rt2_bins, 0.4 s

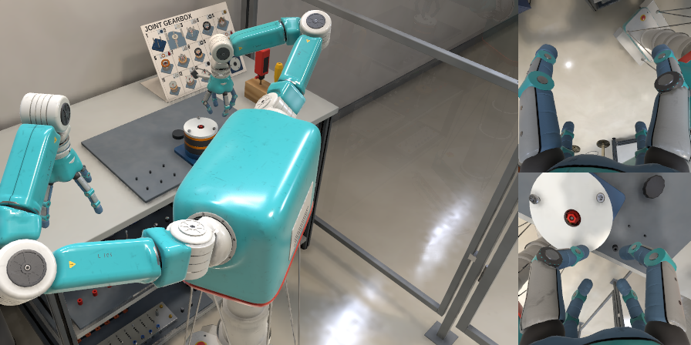R 267 -427 1031, 0 0 -100, -68 -73 0, 51, tips 0 -33 123, 32 0 123, 0 31 123, -32 0 123. L 321 270 1203, 0 0 -100, 0 -100 0, 126, tips 0 73 123, 73 0 123, 0 -73 123, -73 0 123. Base. Camera -266 888 1947, 21 -74 -64, -94 -33 6

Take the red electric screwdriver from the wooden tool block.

0 125 57 154 129 128 140 129 128 128 128 128 128 128 128 128 128 128 128 128 128 128 128 128 128 128 0 128 128 128 128 128 128 128 128 128 128 128 128 128 128 128
